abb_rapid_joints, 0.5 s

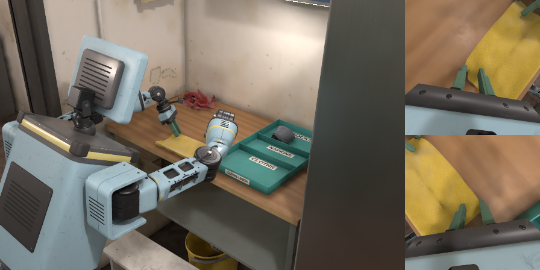R joints 114 10 -74 44 -90 74 -31, 718 -55 17, 19 42 -89, 88 -47 -3, 31. L joints 114 24 -74 53 -85 76 -36, 709 159 22, 18 -43 -89, -88 -47 4, 26. Torso joints 366. Base. Camera -555 -1113 969, 66 58 -47, 66 -75 0
T_ROB_R: MoveAbsJ [114.5,9.8,-73.6,43.7,-89.8,73.5,-30.8], vmax, fine, tool0;
T_ROB_R: g_MoveTo 31.2;
T_ROB_L: MoveAbsJ [114.1,24.0,-74.3,52.7,-84.7,76.0,-35.5], vmax, fine, tool0;
T_ROB_L: g_MoveTo 26.2;
Set_torso [366.5];
Set_base [0.0,0.0,0.0];

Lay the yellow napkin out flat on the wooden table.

T_ROB_R: MoveAbsJ [114.1,10.4,-73.8,45.6,-90.0,73.5,-29.4], vmax, fine, tool0;
T_ROB_R: g_MoveTo 31.1;
T_ROB_L: MoveAbsJ [114.1,24.4,-74.3,54.0,-84.8,75.9,-34.7], vmax, fine, tool0;
Set_base [0.0,-0.1,0.0];
